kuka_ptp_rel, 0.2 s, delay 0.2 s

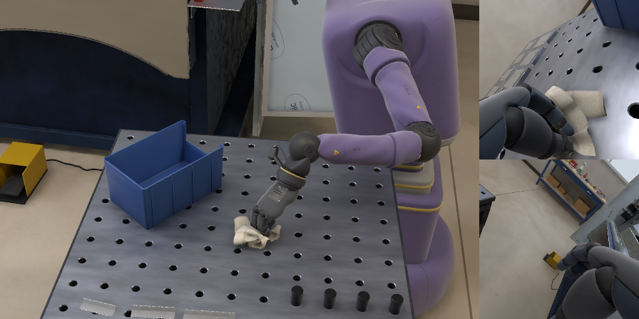R joints 125 3 -68 111 81 -116 103, 412 36 1049, 0 0 -100, 100 0 0, 83, tips 17 -11 104, 26 92 107, 7 92 107. L joints -45 60 72 97 54 -70 41, 331 746 818, 1 -1 -100, -50 -87 0, 0, tips 16 -31 107, 26 -44 108, 7 -44 108. Torso joints 179. Camera 217 1809 1815, 13 -79 -60, -98 -18 2

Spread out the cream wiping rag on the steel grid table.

R: PTP_REL {A1 -0.01, A2 0.03, A3 0.01, A4 0.05, A5 0.01, A6 0.00, A7 0.02}
L: PTP_REL {A1 0.76, A2 2.03, A3 4.20, A4 -1.88, A5 1.39, A6 -4.07, A7 -2.71}
L: GRIP(0.6)
